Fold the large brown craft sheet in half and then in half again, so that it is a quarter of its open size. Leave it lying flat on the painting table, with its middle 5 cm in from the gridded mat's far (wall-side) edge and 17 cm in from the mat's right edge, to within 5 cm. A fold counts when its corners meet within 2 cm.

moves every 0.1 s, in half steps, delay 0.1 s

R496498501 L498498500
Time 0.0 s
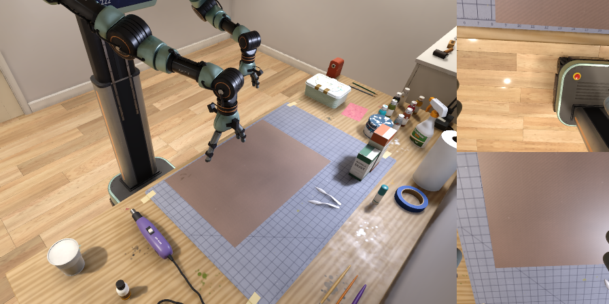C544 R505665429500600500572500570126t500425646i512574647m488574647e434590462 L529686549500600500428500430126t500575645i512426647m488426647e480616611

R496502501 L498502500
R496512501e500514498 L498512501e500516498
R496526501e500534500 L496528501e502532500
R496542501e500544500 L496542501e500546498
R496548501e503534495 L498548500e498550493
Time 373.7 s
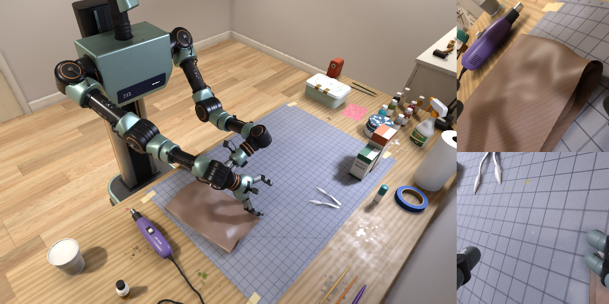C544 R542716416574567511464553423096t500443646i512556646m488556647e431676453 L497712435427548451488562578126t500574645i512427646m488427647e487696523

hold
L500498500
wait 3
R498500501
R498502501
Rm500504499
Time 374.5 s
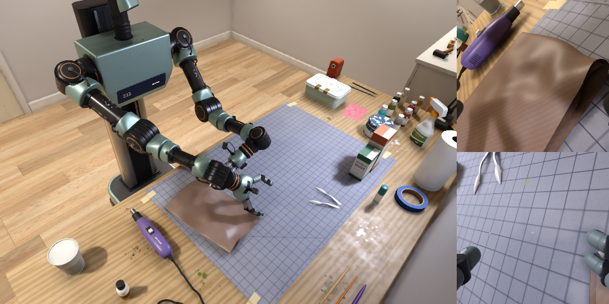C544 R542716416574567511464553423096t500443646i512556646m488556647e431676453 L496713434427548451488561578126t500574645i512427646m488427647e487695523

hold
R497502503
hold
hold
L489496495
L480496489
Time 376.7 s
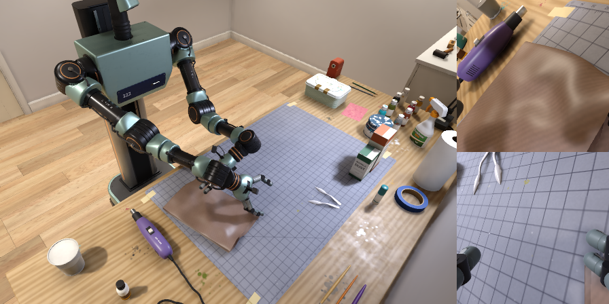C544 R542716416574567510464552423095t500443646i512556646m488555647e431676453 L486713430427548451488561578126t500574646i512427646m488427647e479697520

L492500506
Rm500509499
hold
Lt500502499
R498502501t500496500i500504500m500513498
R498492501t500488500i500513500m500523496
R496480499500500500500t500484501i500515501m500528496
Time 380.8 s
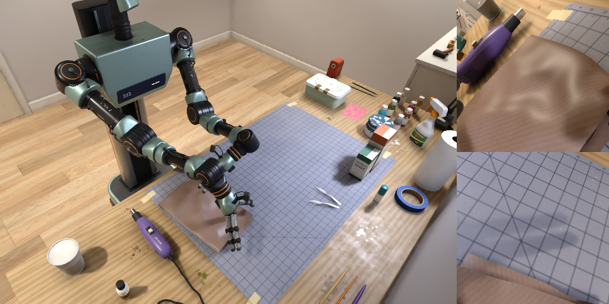C544 R524716384554577465467481408126t500398626i512602628m488601629e428679452 L485713430427548451488561578126t500574645i512427646m488427647e478698520

R490524491
R494524499
R498518501
R498514501
R498508501
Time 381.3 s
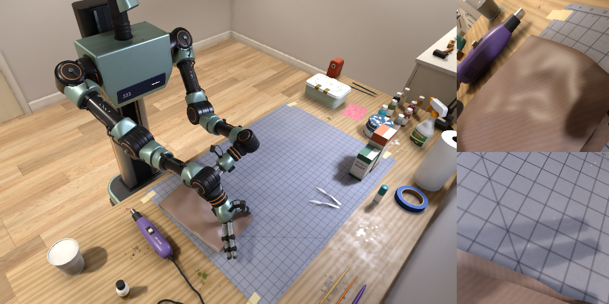C544 R522722382554577465467481408126t500398626i512602628m488601629e426681450 L485713430427548451488561578126t500574645i512427646m488427647e478698520

R498504501
hold
hold
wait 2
R500500502
R500502502
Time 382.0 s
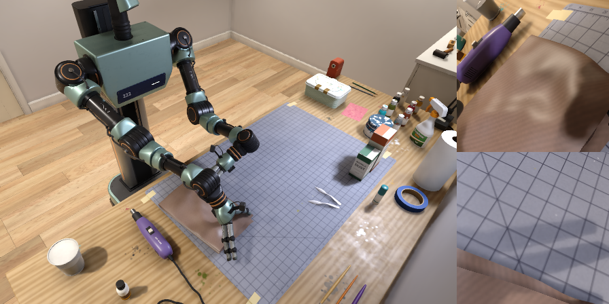C544 R522724382554577465467481408126t500398626i512602628m488601629e426681450 L485713430427548451488561578126t500574645i512427646m488427647e478698520

R498504501
R497506503
R497508503
R497508503498500501500
hold
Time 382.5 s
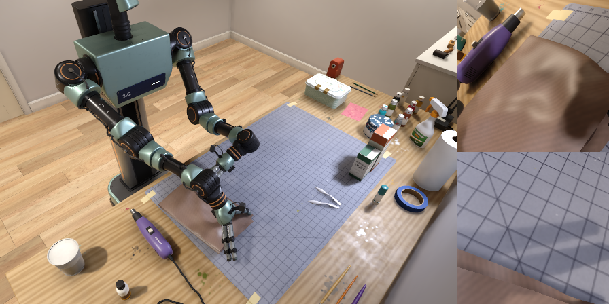C544 R522724382554576465467482408126t500398625i512602628m488601629e426681450 L485713430427548451488561578126t500574645i512427646m488427647e478698520

hold
L497498505498500500500
R498508501 L494496509
L489496510499500498500t500503499
L487496509
L485498511
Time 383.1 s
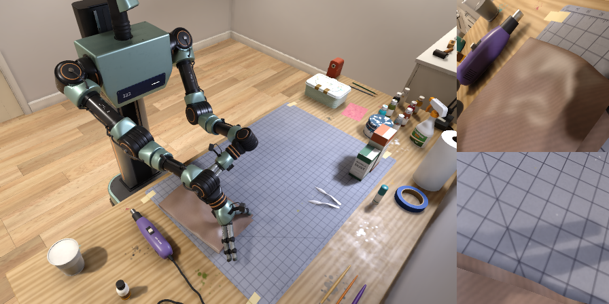C544 R522724382554577466467482407126t500398625i512602628m488601629e426680449 L484713432428549451489562578126t500575645i512427646m488427647e477699521

L485498511500500502500
L488498507
L493498504t500502499
R498506501
hold
hold
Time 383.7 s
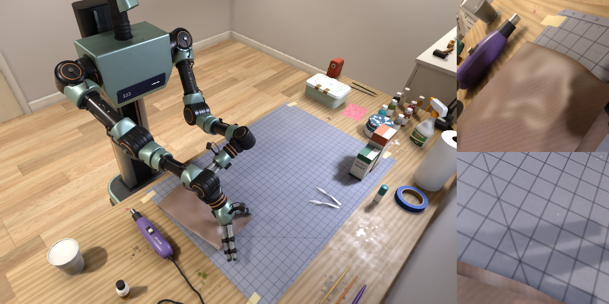C544 R522724382555577466467482407126t500397625i512602628m488601629e426680449 L482713433428549450489563577126t500574646i512427646m488427647e474701522

Rt500501501
L500498500501498502500
L507500498503496505500
L514502493506492510500
L517506488513492515500
Rt500502501 L516510485516494520500
L512514484519496521500t500499500
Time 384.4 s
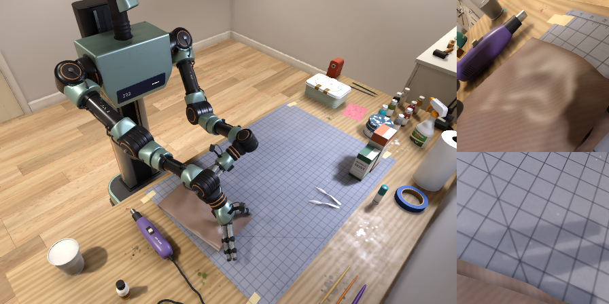C544 R522724382554577466467482407126t500397625i512602628m488601629e426680449 L484714431426546450481556580126t500576645i512427646m488427647e477700522

R498508501 L508514485520496519500t500498501
L501512486518496517500
L498510491513496514500
L499504498506498508500
hold
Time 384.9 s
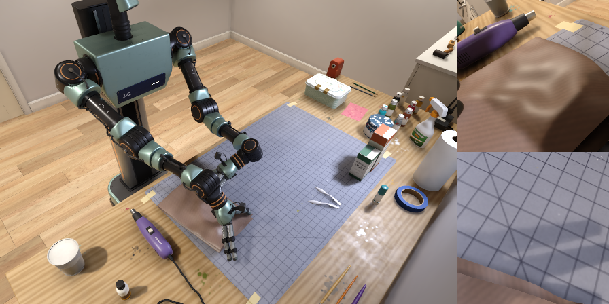C544 R522724382555577466467483407126t500398625i512602628m488601629e426680450 L485717428421541455471540587126t500574646i512427646m488427647e483693518

L500498500
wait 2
Rt500500501
R498504500
R497496503
R496486507
R500474510
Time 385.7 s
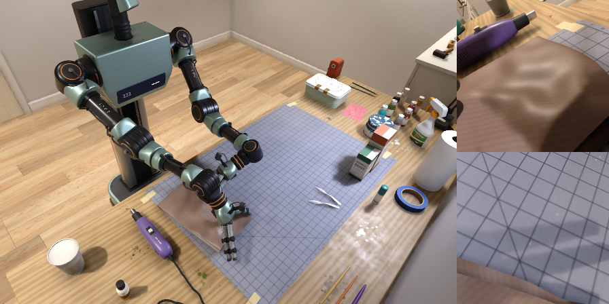C544 R522724382554577466467482407126t500398626i512602628m488601629e426681450 L486718428421541455470539587126t500574646i512427646m488427647e483693518

R503466511t500501500
R508472518t500500499
R509484523
hold
hold
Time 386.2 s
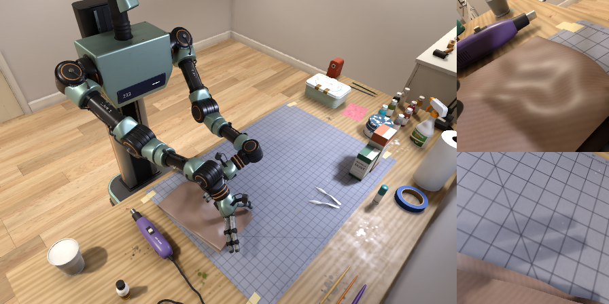C544 R524718386554576464467480408126t500399626i512602628m488601629e427681453 L486717428421541455470539587126t500574646i512427646m488427647e483693518

R498498501 L498498501
hold
R496494501
R491480496
R481468485502500500500
R461468468501504502500
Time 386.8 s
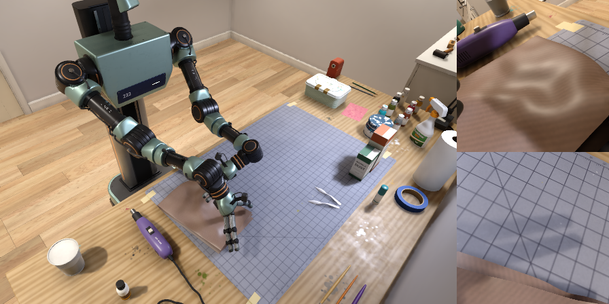C544 R523716385554576464467480408126t500399626i512602628m488601629e427682453 L486717428421541455470539587126t500574646i512427646m488427647e483693518

R442476451499510504500
R430484443499512506500
R425488438499514506500
R421492435499514506500
R422494433499514506500
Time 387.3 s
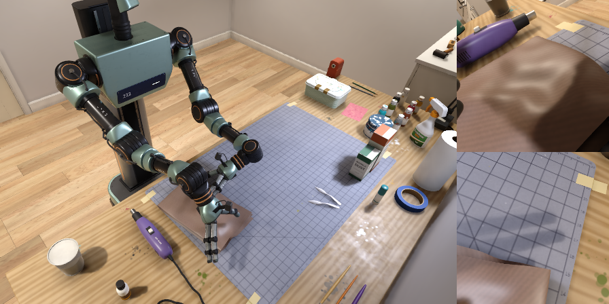C544 R506712371547578459459479411126t500399626i512602628m488601629e422684447 L486717428421541455470539587126t500574646i512427646m488427647e483693518

R425498436499512506500
R432502442497510503500
R445510456499508504500
R462516470500506502500
R482522483
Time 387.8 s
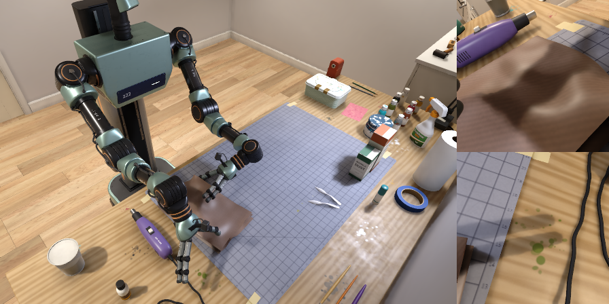C544 R489713356540580455452476416126t500399626i512602628m488601629e413686439 L485717428421541455470539587126t500574646i512427646m488427647e483693518

R490530491
R495530497
R496526499
R496520501
R498514501
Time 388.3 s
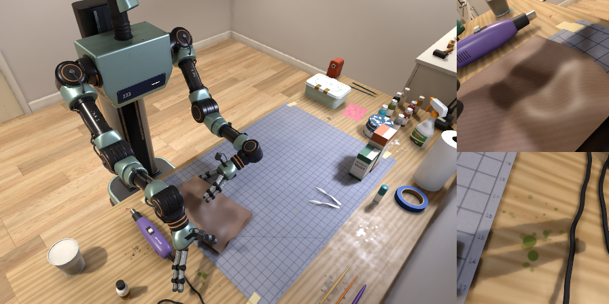C544 R487721354540580454451476416126t500399626i512602628m488601629e411687438 L486717428421541455470539587126t500574646i512427646m488427647e483693518

hold
hold
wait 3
R498502501t500499499
R498504501
R500506502
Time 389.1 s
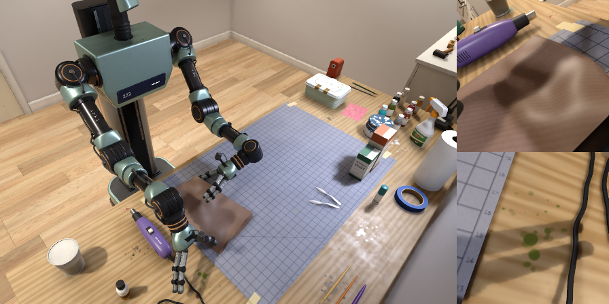C544 R487722354540580454451476416126t500399626i512602628m488601629e410688438 L485717428421541455470539587126t500574646i512427646m488427647e483693518

R500506502
Rt500498499
hold
hold
hold
hold
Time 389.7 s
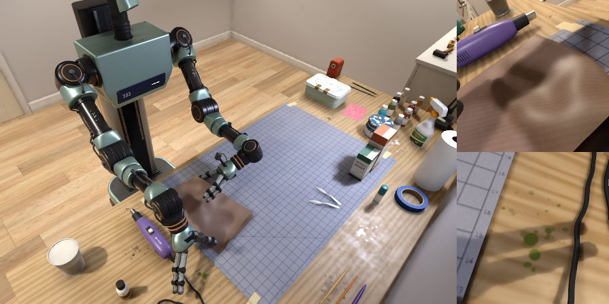C544 R487723353540580455451477416126t500397625i512602628m488601629e410688438 L485717428421541455470539587126t500574646i512427646m488427647e483693518

R500506502
hold
Rt500501500
R497506503
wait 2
R498508501 L508496508
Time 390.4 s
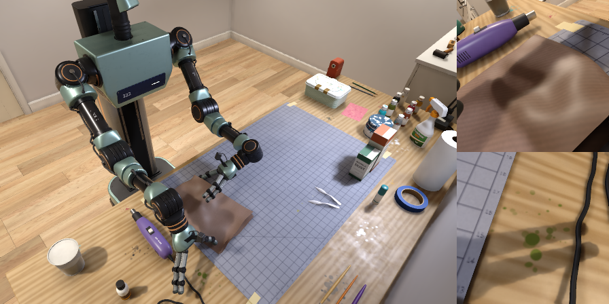C544 R487723354541580455451478416126t500398625i512602628m488601629e410688438 L486717428421541455470539587126t500574646i512427646m488427647e483693518

L518496517
L528494521
L534492523
L537486524
L538480522502500500500
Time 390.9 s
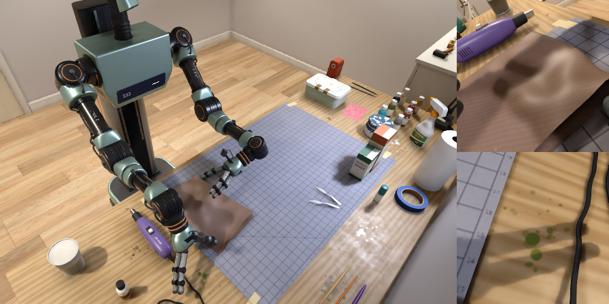C544 R487723354541580455451478416126t500398625i512602628m488601629e410688438 L492716433421541455470539587126t500574646i512427646m488427647e487693520

L527478515511496497500
Rt500499500 L515482508520492493500
L507484504525490492500
L507482504525488492500
R498506501 L511478505525488492500
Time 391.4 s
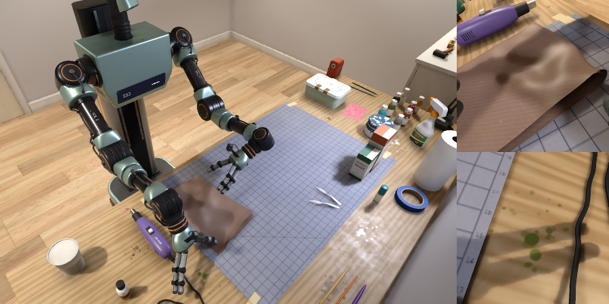C544 R487723353541580455451478416126t500397625i512602628m488601629e410688438 L498712435425551457467528590126t500574646i512427646m488427647e490692521

Rt500501501 L515476506523488491500
L519474505522488493500
R499508504 L519476505523486491500
Rt500502501 L520478503521484491500
L522482501521484491500
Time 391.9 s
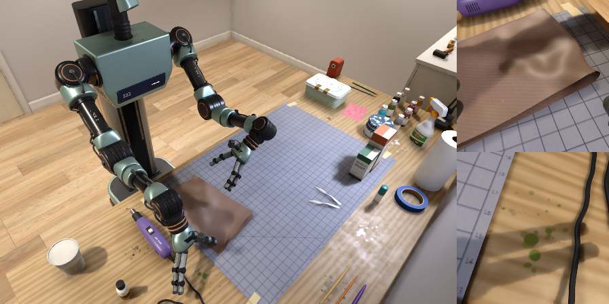C544 R487723353541580455451478416126t500397625i512602628m488601629e410687438 L503706436435565460457512590126t500574646i512427646m488427647e490689518

L525486500520484493500
R498508501 L527486498521484491500
L528492497519484490500
L526494494517482490500
L527496492517482490500
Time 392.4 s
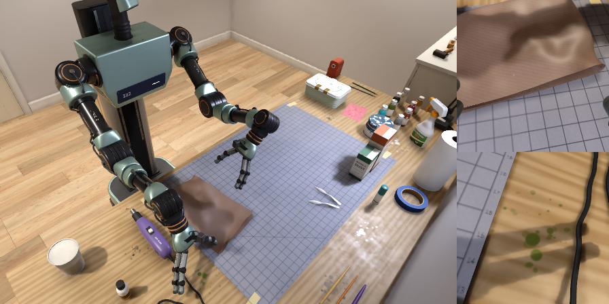C544 R487723354541580456451478416126t500398625i512602628m488601629e410687438 L510704436446576464445500583126t500574646i512427646m488427647e492683515

L527496492517482490500
L527496490515480491500
L525498490515480491500
L525498490513480489500
L526498488513480489500
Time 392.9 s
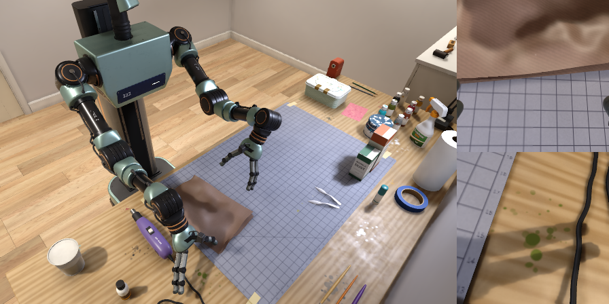C544 R487723354541580456451478416126t500398625i512602628m488601629e410687438 L517703433459585468431494572126t500574646i512427646m488427647e493678512

L526496488511480488500
L526496488509478490500
L524498487509478490500
L526498488509478490500
Rt500500501 L524498487507478489500
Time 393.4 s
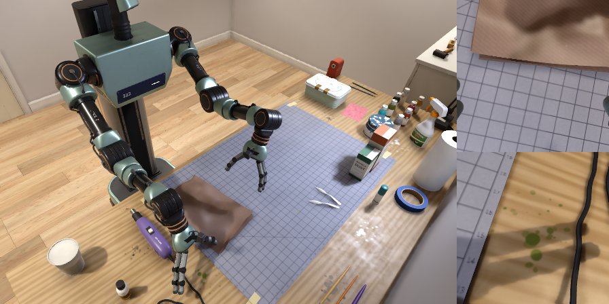C544 R487723354541580456451478416126t500398625i512602628m488601629e410687438 L525703430473591470418495556126t500574646i512427646m488427647e494672509

L524498487505478489500
L524498487503478488500
L524500485503476488500
L524502487500476490500
Rt500502501 L524504487499478489500
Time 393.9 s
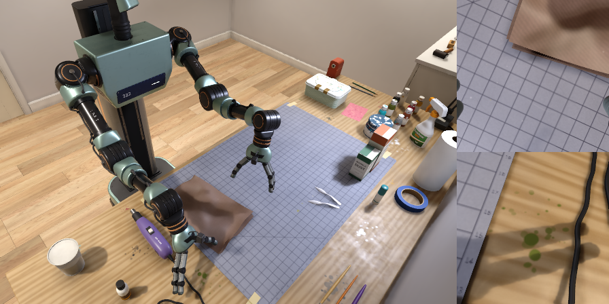C544 R487723353541580455451478416126t500397625i512602628m488601629e410687438 L532704426489595469408501538126t500574646i512427646m488427647e493668507

L524506487499478489500
L524506487498476491500
L524506487494476490500
L522508487492478490500
L520510486492478492500
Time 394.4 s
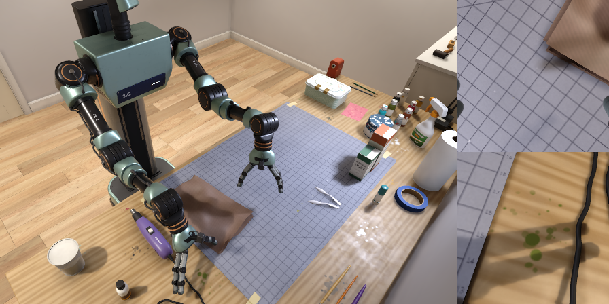C544 R487723354541580456451478416126t500398625i512602628m488601629e410688438 L539705422504594466402510518126t500574646i512427646m488427647e492667506

L522510487492478492500
L521512489490478491500
L519514488487478493500
Rt500501501 L520514486487478495500
L520514486487478495500
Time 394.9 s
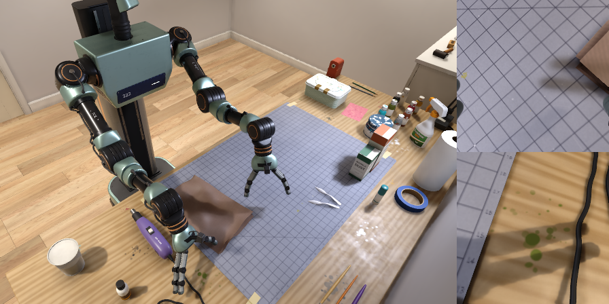C544 R487723354541580456451478416126t500398625i512602628m488601629e410688438 L544709418517590460402517497126t500574646i512427646m488427647e490671506

L518514486485480494500
L517516488485480494500
L519516488483480496500
L517516488483480496500
L515512491483480496500
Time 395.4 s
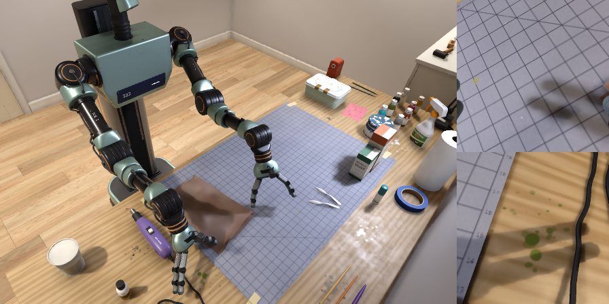C544 R487723354541580456451478416126t500398625i512602628m488601629e410687438 L550713414529583452405519476126t500574646i512427646m488427647e489674507

L508510492482482498500
L507506496480482497500
Rt500502502 L507506496480484497500
L504504499488490497500
L500500500496496499500
